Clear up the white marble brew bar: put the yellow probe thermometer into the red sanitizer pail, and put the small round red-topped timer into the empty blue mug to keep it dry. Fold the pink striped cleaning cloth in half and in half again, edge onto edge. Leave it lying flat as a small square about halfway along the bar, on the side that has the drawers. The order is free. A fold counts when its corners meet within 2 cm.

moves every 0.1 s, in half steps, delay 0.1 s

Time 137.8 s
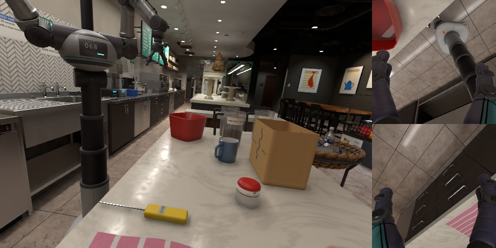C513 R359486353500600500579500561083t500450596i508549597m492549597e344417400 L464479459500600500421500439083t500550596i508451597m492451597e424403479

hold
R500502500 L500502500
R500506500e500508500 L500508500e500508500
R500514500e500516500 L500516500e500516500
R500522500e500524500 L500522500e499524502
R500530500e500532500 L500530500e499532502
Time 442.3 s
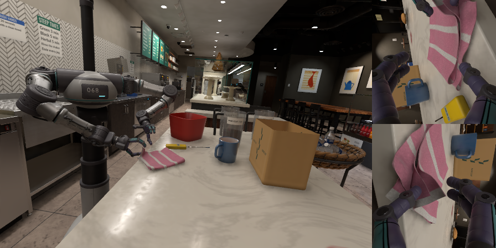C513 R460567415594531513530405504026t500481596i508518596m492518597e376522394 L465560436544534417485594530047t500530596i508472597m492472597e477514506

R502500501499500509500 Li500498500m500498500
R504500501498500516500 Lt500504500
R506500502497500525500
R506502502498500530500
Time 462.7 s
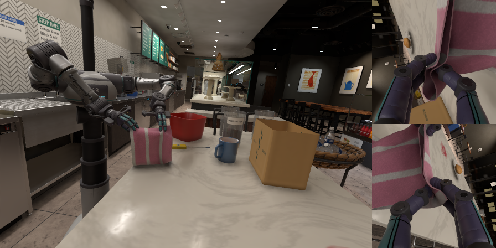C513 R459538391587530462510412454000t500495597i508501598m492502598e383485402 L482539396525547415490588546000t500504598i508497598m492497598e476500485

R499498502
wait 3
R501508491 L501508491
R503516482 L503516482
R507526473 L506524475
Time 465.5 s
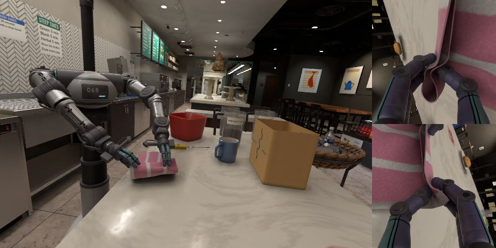C513 R466560368587530462510412454000t500494597i508504597m492504598e386515400 L489560374525547415490588546000t500505597i508496597m492496597e458517456

R501494498t500500499i500501499m500501498 L500494497
R500494497t500496499i500504499m500504499 L500494497t500504499i500495499m500495499
R500494497t500498500i500502500m500502500 L501494498t500501499i500498499m500498499
R498494499t500495500i500505500m500505501 L501494498t500504500i500496500m500496500
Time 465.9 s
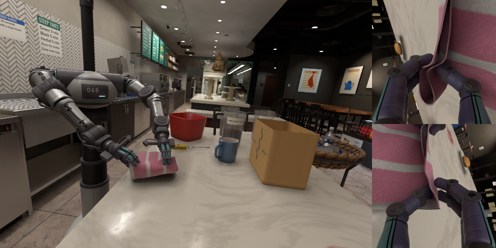C513 R466559368587530462510412454002t500493596i508506596m492506596e386515400 L489559373525547415489588546002t500507596i508494596m492494597e458516456

R500494500t500498501i500503501m500503501 L500494497t500502500m500498500
R501494498t500495500i500505500m500505500 L500494497t500505500i500495500m500495500
R501494498t500498500i500502500m500502500 L498494499t500502500i500498500m500498500
R501496498t500495500i500504500m500504500 L498494499t500505500i500495500m500495500
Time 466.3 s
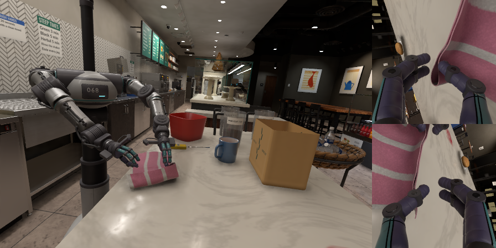C513 R466558367587530462510412454012t500488596i508511597m492511596e385514400 L489558372525547415490588546011t500511596i508490596m492490596e457515455

R500496500t500499500i500501500m500501500 L500496500t500502500i500498500m500498500
R498494506t500496500i500504500m500505500 L500498507t500505500i500495500m500495500
R495494514t500499500i500502500m500502500 L498496516t500502500i500498500m500498500
R495492521t500496500i500505500m500505500 L496490522t500505500i500495500m500495500
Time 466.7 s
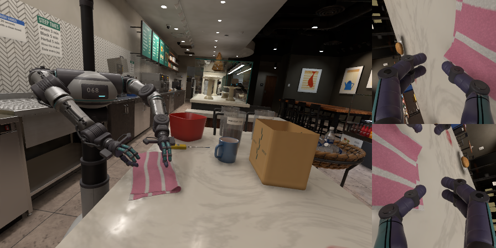C513 R466557368587530462510412454018t500485596i508514597m492514597e385512399 L489557374525547415490588546018t500515596i508486596m492486596e460514457

R493490527t500499500i500502500m500501500 L493488527t500502500i500498500m500498500
R489488532t500496500i500504500m500504500 L491488533t500505500i500495500m500495500e541496549
R487490535t500499500i500501500m500501500 L488488541t500502500i500498500m500498500
R480492537492490504500t500495500i500504500m500504500 L481488550498502499500t500505500i500495500m500495500
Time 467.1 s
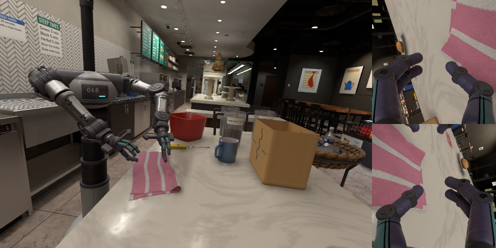C513 R464555375587530462510412454024t500482596i508517597m492517597e385505399 L487555381525547415490588546026t500519596i508482596m492482596e468513467

R473494537482480507500t500499500i500501500m500501500 L475486558497504500500t500502500i500498500m500498500
R467494542479474509500t500496500i500504500m500504500 L469486574496504502500t500504500i500495500m500495500
R462496549479472509500t500499500i500501500m500501500 L463484584496506502500t500501500i500498500m500498500
R461494550477472511500t500496500i500505500m500505500 L460484589494506501500t500504500i500495500m500495500
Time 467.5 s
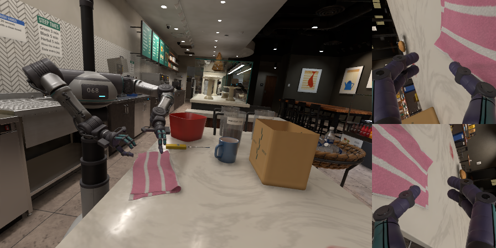C513 R457554384591530473522407470030t500479596i508520597m492520597e382498396 L481552396522545413491589544033t500522596i508478596m492478597e475512484

R459496549477472511500t500499500i500501500m500501500e481470491 L458482591494506501500t500502500i500498500m500498500e516506591
R458502554476472510500t500496500i500504500m500504500 L458484591497506500500t500505500i500495500m500495500e508502590
R458510558478472506500t500493500i500506500m500507500 L458486588497506500500t500502500i500499500m500499500e501502587
R464526560486474499500t500492500i500508500m500509500 L457496585494504501500t500504500i500496500m500496500e494506580
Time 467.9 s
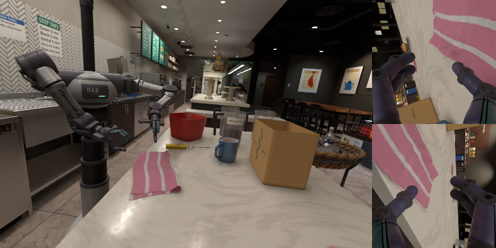C513 R448554395594533487532406492037t500475596i508523597m492523597e379493395 L472548415519542411492591541040t500526596i508475596m492475597e477513504

R468542558493476492500i500507500m500507500 L457510580494504501500t500507500i500493500m500493500
R470556562499478487500 L453532567t500510500i500490500m500490500
R470564565501478486500 L451550556496502499500t500508500
R475558558499482487500 L459552547496500499500
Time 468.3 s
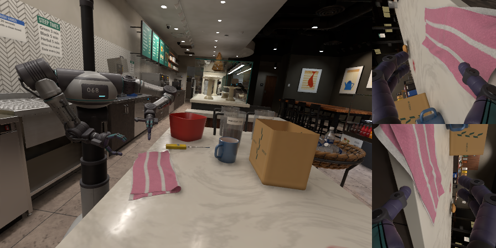C513 R441565409597525502525403500049t500470596i508530597m492530597e380504394 L462554429517539410493592538057t500534596i508467597m492467597e475516515

R480544545500486490500 L467544535496500499500i500498500
R487524525 L481524519
R496508509 L494508505
R499502502500498500500
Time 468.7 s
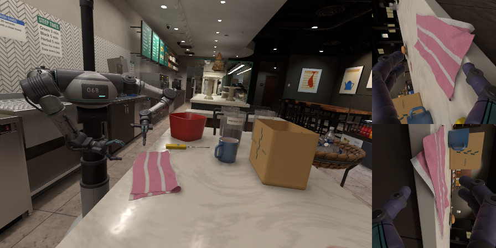C513 R438571415598521508520402501049t500470596i508530597m492530597e380511395 L457560434518537409493593537060t500536596i508465597m492465597e473520517

R500500500
hold
hold
hold
R508502496 L500508497502500501500t500499500i500502500m500501500
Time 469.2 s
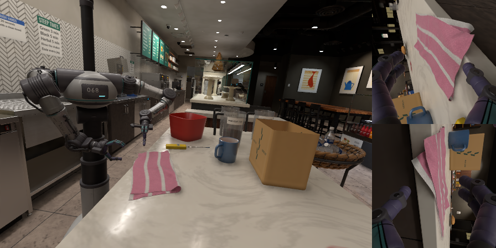C513 R438571415597521509520402501049t500470596i508530597m492530597e380512395 L457560434517537409494593537060t500536596i508465597m492465597e473520517

R515506493499498502500 L499516492504500501500t500497500m500502500
R521510491500496503500 L498524489504500501500
R525514489500496503500 L498528486504500501500t500492500i500505500m500506500
R527514490500496503500 L498532486506500502500t500499500i500503500m500503500
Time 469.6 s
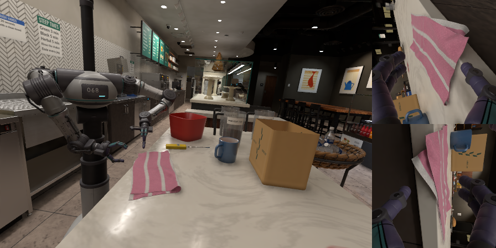C513 R442573413597522511522402502049t500470596i508530597m492530597e382513397 L457565432517540410493592539054t500533596i508467597m492467597e474522513

R529514491499496504500 L496530485507500500500t500498500i500505500m500505500
R528510493 L497524483t500499500
R526504494499498502500 L498518479503500500500
R526500499 L500510476502500501500t500501500
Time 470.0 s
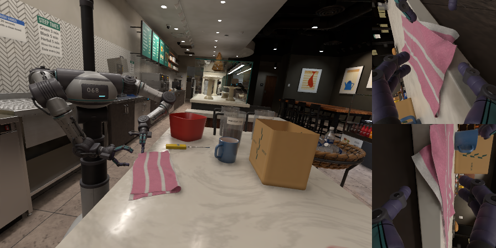C513 R448576412596524513524403503049t500470596i508530597m492530597e384515398 L457570428517543411493590542048t500531596i508471597m492471597e474524509

R526498502 L502502474t500496500i500505500m500505500e500508480
R524498500 L501494478t500500499i500502500m500502500e499506487
R523498502 L501490486t500496500i500503500m500503500
R520498503 L504484491504500501500t500498500
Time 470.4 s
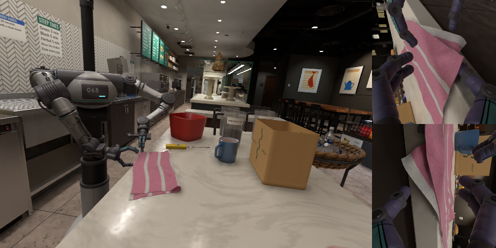C513 R453575412596524513524403503049t500470596i508530597m492530597e386516401 L457570424517544412492590543044t500529596i508474597m492474597e474526505

R516498502 L506482495507500500500t500493500i500505500m500505500
L505486496509500501500t500499500i500501500m500501500
R503498500 L504490498509500501500t500497500i500502500m500502500
L503494500t500494499i500505499m500505499
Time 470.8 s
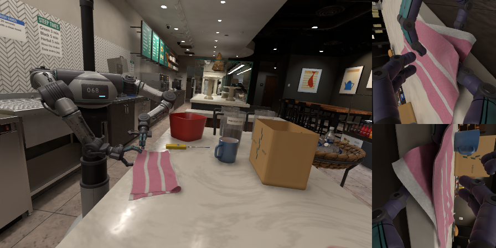C513 R456575412596524513524403503049t500470596i508530597m492530597e387517402 L458567422516549414491587548037t500525596i508476597m492477597e475522503

L502498501503500500500t500499500i500501500m500501500
hold
hold
hold
Lt500499500i500501500m500501500
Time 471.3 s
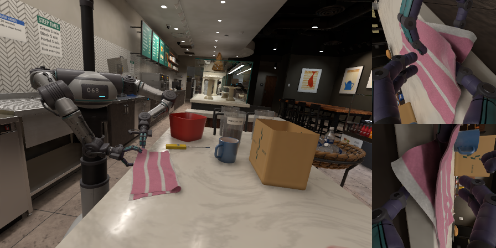C513 R456575412596524513524403503049t500470596i508530597m492530597e387517402 L459567422516550415491587549035t500524596i508478597m492478597e475522503

L499502502t500495500i500503500m500503500
Lt500499500i500501500m500501500
R500498500 L499504502t500496500i500504500m500504500
R500496500 L499504502t500498500i500501500m500501500
L499504502t500493498i500505499m500505499
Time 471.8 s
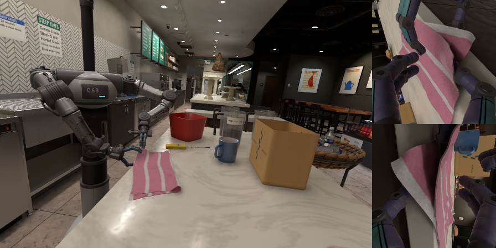C513 R456575412596524513524403503049t500470596i508530597m492530597e387516402 L459568423516550415491587549029t500520596i508480597m492481597e475522503

R498496499 L499504502t500498500i500502500m500502500
L499504504t500496500i500505500m500504500
R500496500 L499504504t500497501m500504501
L499504502i500504500m500504500
